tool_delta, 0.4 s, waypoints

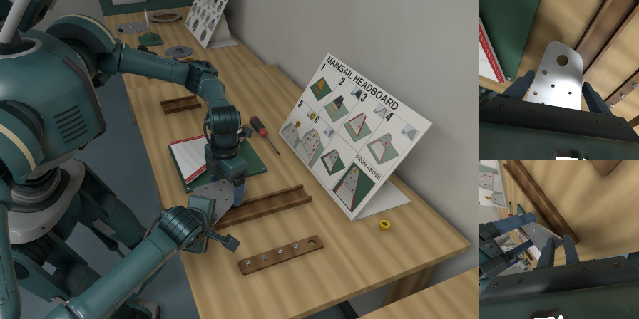R -70 635 551, 17 71 68, -19 71 -68, 19. L -36 633 655, -1 100 0, 61 0 -80, 93. Base. Camera 1541, 0 63 77, 100 0 0

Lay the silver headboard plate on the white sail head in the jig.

R480453543500500500499 L538445497501499501491 B500500500
